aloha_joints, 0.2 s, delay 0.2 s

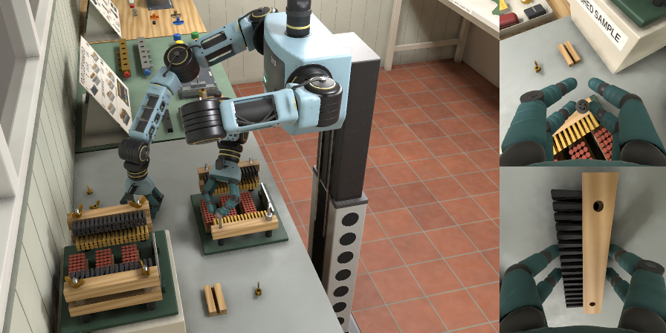R joints 74 6 -118 55 -87 57 -103, 512 -53 22, 0 0 -100, 91 -42 0, 56, tips 19 -35 131, 19 38 131, -19 38 131, -19 -36 131. L joints 92 6 -130 123 70 -101 -87, 313 157 153, 36 61 -71, 86 -51 0, 13, tips 19 15 131, 19 -15 131, -19 -15 131, -19 15 131. Torso joints 866. Base. Camera 491 1267 1115, -19 -79 -59, -97 24 -1
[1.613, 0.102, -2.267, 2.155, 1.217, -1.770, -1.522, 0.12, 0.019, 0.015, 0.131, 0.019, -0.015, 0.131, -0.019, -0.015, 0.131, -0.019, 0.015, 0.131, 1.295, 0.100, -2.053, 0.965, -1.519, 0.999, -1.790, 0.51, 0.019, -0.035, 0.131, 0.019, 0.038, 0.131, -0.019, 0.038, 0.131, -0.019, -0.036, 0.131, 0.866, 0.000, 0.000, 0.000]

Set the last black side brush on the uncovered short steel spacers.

[1.600, 0.095, -2.276, 2.142, 1.206, -1.764, -1.519, 0.11, 0.019, 0.015, 0.132, 0.019, -0.015, 0.132, -0.019, -0.004, 0.127, -0.019, 0.005, 0.128, 1.297, 0.103, -2.053, 0.969, -1.520, 1.000, -1.788, 0.33, 0.019, -0.015, 0.127, 0.019, 0.007, 0.124, -0.019, 0.008, 0.124, -0.019, -0.008, 0.124, 0.866, 0.000, 0.000, 0.000]
